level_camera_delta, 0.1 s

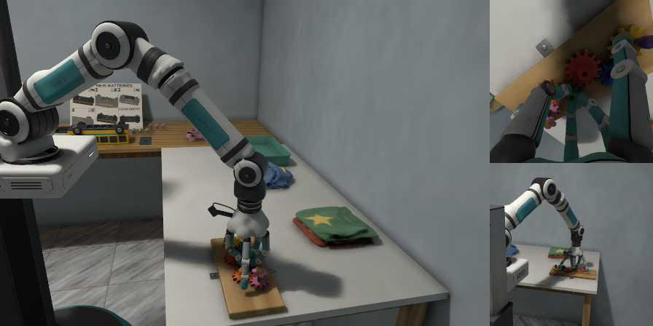R 26 543 751, 0 100 2, 97 0 25, 15, tips 0 -12 146, 94 -31 143, 9 14 146, -11 14 146, -90 -29 145. Camera 589, 1 35 94, 100 -4 0

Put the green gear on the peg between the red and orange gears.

R500501500500499499485t500511494i500500500m492491494r508491494l500500500
